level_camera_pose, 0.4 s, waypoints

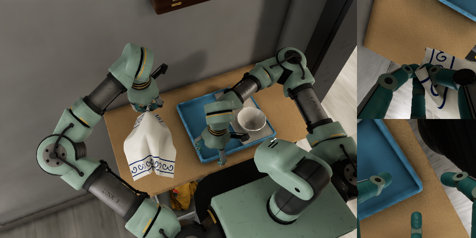R 80 908 455, 0 100 0, -64 0 -77, 76, tips 0 -46 147, 40 23 147, -40 23 147. L -141 732 526, -6 99 15, 97 9 -22, 2, tips 0 16 146, 5 2 148, -4 2 148. Base. Camera 1006, -4 84 54, 100 5 0
R520727364500600500436500423076t500500500i500500500m500500500 L465683382494599515597509478002t500500500i500500500m500500500 B500500500

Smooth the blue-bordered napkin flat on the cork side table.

Rt500501500 L465683382494599515597509478015t500487494i476509484m522509485
